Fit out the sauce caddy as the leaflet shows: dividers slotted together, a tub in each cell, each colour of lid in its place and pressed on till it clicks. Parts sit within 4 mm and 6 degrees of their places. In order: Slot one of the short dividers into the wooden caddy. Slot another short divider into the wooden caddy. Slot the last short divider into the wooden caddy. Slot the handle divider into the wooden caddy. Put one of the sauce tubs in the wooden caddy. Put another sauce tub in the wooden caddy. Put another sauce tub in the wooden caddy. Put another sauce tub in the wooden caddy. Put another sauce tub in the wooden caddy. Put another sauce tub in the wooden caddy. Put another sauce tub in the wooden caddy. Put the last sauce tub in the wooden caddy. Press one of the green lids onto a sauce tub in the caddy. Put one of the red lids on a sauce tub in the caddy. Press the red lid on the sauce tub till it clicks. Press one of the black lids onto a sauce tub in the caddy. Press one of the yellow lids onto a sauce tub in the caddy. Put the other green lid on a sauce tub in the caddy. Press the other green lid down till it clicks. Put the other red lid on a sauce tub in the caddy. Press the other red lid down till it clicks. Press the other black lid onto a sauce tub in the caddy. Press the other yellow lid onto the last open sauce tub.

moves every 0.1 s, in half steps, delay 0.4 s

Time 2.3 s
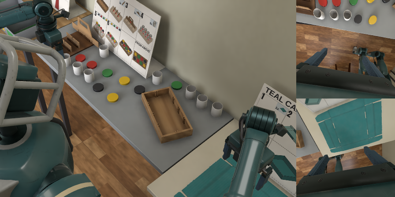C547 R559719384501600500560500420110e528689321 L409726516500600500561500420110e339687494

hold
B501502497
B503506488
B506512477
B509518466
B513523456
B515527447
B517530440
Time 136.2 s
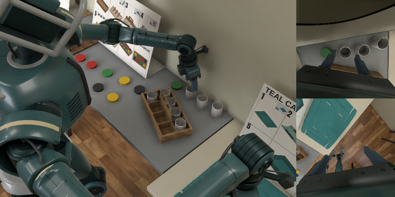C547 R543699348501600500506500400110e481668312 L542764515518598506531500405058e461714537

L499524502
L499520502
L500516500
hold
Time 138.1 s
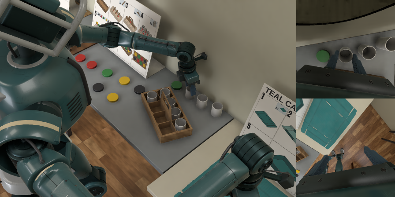C547 R543699348501600500506500400110e481668312 L542771515518598506531500405041e460716535

L476420486
L454434471
L435460461
L423482453
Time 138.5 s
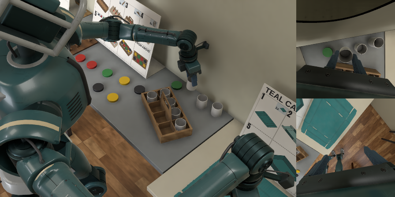C547 R543699348501600500506500400110e481668312 L541756515518598506531500405041e462711538

L421494449
L418498447
L418502447
L422508452
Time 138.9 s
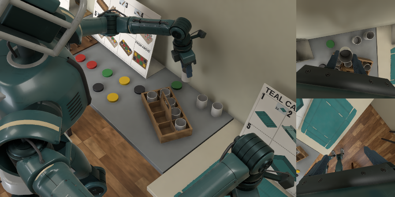C547 R543699348501600500506500400110e481668312 L532742510519598506531500405041e459707542

L436528459
L452550468
L475566483
L493570496e480514501
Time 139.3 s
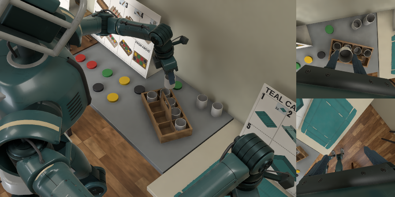C547 R543699348501600500506500400110e481668312 L517741500519598506531500405041e453709545

L503560499
L503540499
L500520500
hold
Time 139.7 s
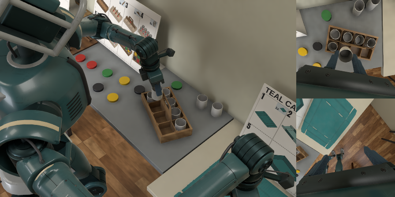C547 R543699348501600500506500400110e481668312 L505750492518598506531500405041e447713545

hold
hold
hold
L500502500
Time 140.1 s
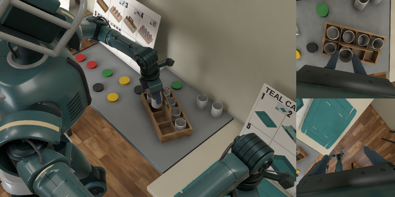C547 R543699348501600500506500400110e482668312 L505759492518598506531500405041e445715544

L500506500
L500508500
L500510500501498498500
L500510500
L500510500
L497512501
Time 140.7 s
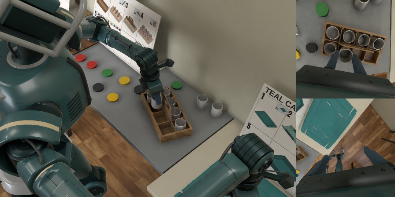C547 R543699348501600500506500400110e482668312 L505760492518598506531500405041e445715544

L497512501
L500510500
L500510500
L500512500
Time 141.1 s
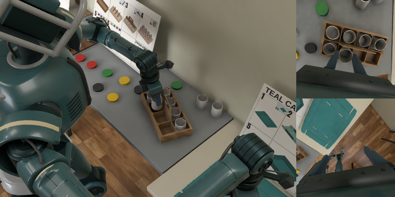C547 R543699348501600500506500400110e482668312 L505762492519598506532500405041e444716544

L500512500
L500510500
L500510500
L500510500
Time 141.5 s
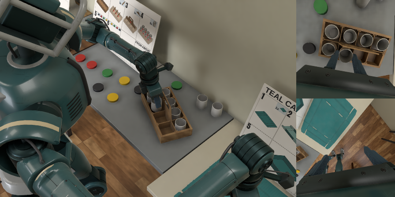C547 R543699348501600500506500400110e482668312 L505765492519598506532500405041e444717544

L500510500
L500510500
L500512500
L500512500
